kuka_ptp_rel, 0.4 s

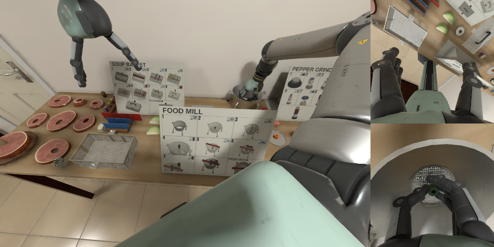R joints -40 123 2 75 -48 39 53, 492 -634 71, 7 9 -99, 64 76 11, 12, tips 0 -13 143, 23 -3 141, 0 17 148, -23 12 147. L joints 148 -6 -127 68 -83 68 -123, 519 -1 395, 0 0 -100, 0 -100 0, 126, tips 0 76 145, 23 -74 147, 0 -74 147, -23 -74 147. Torso joints 706. Base. Camera 123 -37 568, 57 -29 -77, -45 -89 0

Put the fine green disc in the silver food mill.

R: GRIP(26.2)
R: SET_thumb({thumb_x 0.0, thumb_y -12.3, thumb_z 1.7})
R: SET_index({index_x 0.0, index_y 13.1, index_z 3.3})
R: SET_middle({middle_x 0.0, middle_y 10.8, middle_z 0.2})
R: SET_ring({ring_x 0.0, ring_y 11.8, ring_z 0.7})
